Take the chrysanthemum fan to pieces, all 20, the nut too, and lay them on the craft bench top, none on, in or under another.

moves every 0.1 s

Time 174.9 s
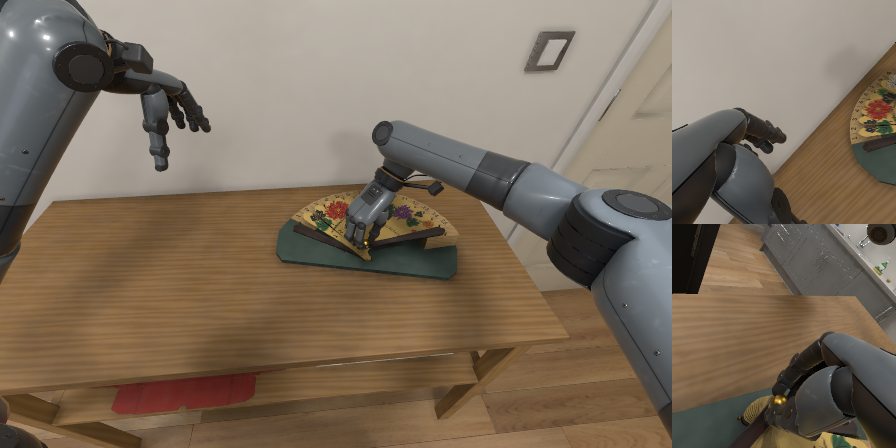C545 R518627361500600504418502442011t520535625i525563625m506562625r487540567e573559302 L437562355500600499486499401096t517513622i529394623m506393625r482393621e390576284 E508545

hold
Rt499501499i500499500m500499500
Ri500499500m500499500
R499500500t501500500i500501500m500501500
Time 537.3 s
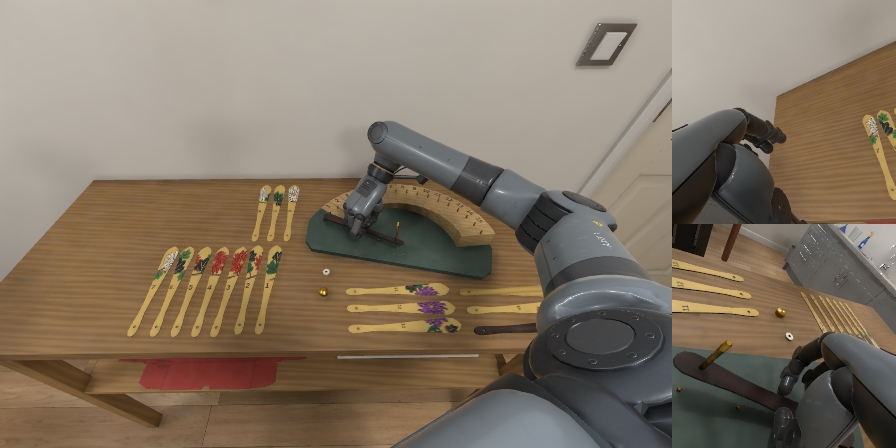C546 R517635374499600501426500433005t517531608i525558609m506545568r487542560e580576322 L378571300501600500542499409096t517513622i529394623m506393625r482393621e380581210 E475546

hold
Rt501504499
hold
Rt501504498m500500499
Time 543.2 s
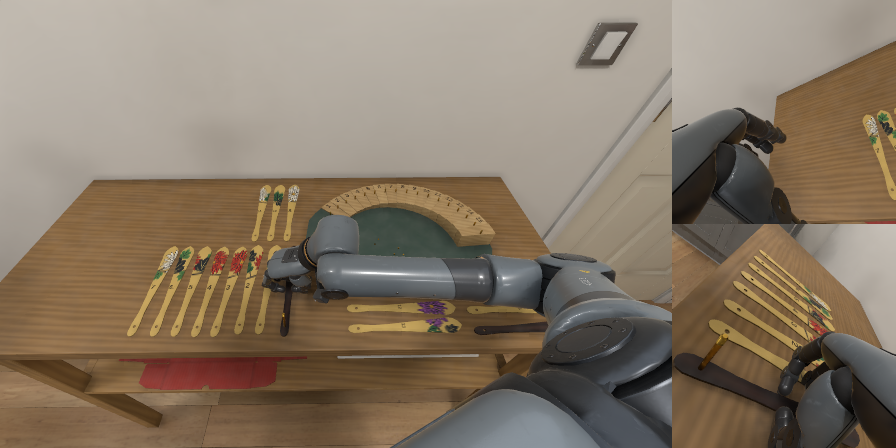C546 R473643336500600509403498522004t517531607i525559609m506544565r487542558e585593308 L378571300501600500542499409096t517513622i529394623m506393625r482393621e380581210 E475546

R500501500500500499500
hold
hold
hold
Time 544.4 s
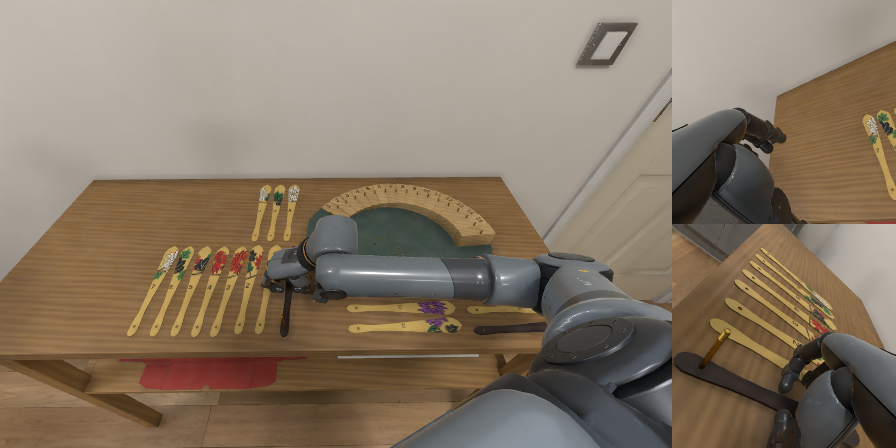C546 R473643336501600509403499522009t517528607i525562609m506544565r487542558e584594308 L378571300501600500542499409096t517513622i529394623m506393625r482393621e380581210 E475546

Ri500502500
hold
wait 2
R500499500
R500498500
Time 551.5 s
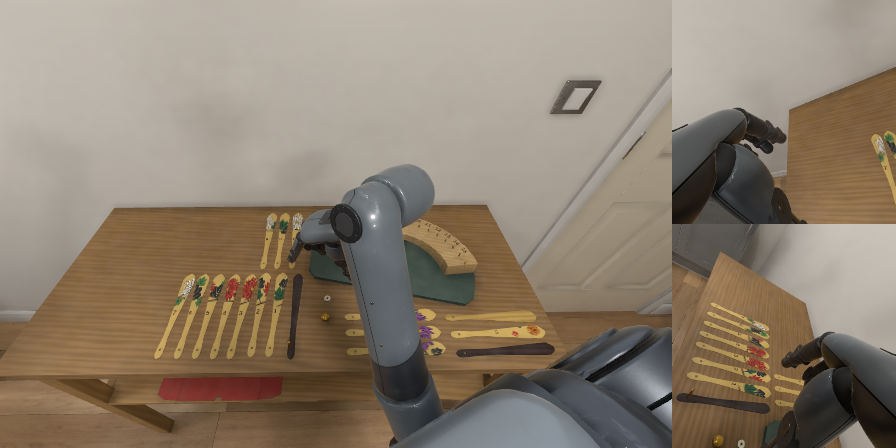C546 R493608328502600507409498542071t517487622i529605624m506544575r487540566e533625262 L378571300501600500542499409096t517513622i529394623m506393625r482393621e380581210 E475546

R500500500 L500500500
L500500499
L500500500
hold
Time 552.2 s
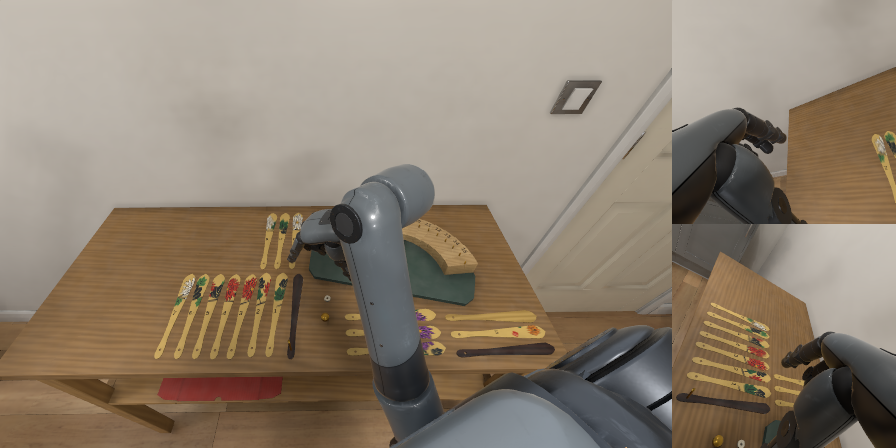C546 R493608328502600507409498542071t517487622i529605624m506544575r487540566e533625262 L378571300501600499542499409096t517513622i529394623m506393625r482393621e380581210 E475546

done
